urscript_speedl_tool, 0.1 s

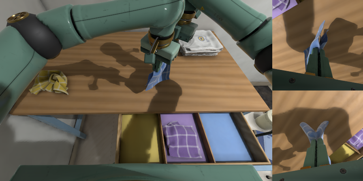R 142 305 389, -8 99 -10, 79 0 -61, 2. L 78 312 306, 8 99 10, -79 0 61, 3. Base. Head 0 57. Camera 1275, 0 84 54, 100 0 0

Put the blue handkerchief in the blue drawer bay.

speedl(in_tool([0.000, 0.000, 0.000, 0.00, 0.00, 0.00]), a=5) # right
rq_move(251) # right
speedl(in_tool([0.000, 0.000, 0.000, 0.00, 0.00, 0.00]), a=5) # left
rq_move(253) # left
set_base([-0.019, -0.130, -0.60])
set_head([0.00, 0.00])
